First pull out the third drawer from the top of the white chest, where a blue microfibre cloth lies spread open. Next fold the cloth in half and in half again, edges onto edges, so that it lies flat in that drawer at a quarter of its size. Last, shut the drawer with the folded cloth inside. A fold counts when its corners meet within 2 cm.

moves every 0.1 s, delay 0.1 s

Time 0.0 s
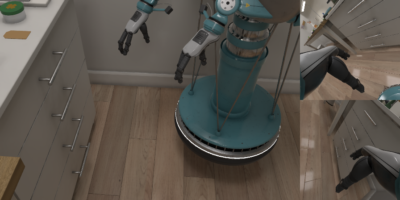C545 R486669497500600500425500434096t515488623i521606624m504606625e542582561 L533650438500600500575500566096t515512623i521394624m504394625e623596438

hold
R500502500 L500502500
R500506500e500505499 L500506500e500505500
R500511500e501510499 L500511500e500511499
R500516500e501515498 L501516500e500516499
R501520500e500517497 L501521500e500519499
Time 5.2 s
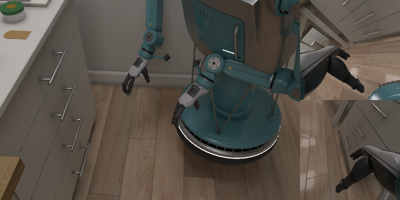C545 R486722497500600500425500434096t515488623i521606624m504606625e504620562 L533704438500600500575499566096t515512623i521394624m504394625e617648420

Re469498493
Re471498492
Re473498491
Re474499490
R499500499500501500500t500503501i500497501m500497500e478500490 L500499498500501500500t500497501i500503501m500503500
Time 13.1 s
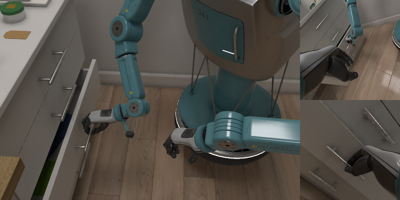C545 R448721431457590503410456505002t516543624i521560625m505560625e480644484 L522675374500600500583500444033t515477625i521429625m504429626e608612344

R546498494499498497500 L477505511500505500500
R551498494500498496500 L476506512500506500500
R554498493500497496500 L474506513500507500500
R556498493500497496500e521506494 L473506514500507501500
R556498493499498496500 L472506514500506501500
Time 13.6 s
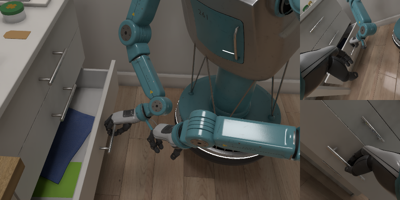C545 R469721430461592502408461502002t516543623i520560625m505560625e487647485 L511678379500600500577500436033t515477625i521429625m504429626e596618345

R556497493499498495500 L473507513500506500500
R556497492500497495500 L473506513500507500500
R554498492500497496500 L474506513500507500500
R551498493499498496500 L475506513500506501500
R546497493499498496500e525501491 L477505511500505501500
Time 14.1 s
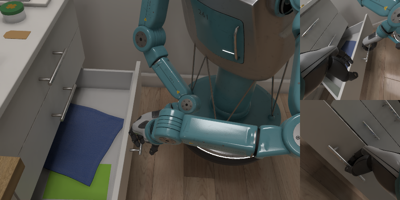C545 R496721428468595500405468498001t516544623i520560625m505559625e501650481 L496681386500600501569500427033t515477625i521429625m504429626e579623350

R543497493500498496500e523500490 L480504510500505500500
R539497493500498497500e522499491 L482504509499505500500
R536497494499498497500 L483504508499504501500
R531497494499498497500 L486503508500503501500
R528497494 L488503507500503500500
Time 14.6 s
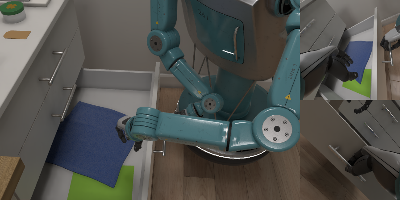C545 R516721426472596499404472496000t515544623i520560625m505559625e513650478 L486684391500600500562500421033t515477625i521429625m504429626e567624355

R524497495499499498500 L489502505500503500500
R520497495499499498500 L491502504500502500500
R513497495 L495501503
R507497496500499499500
hold
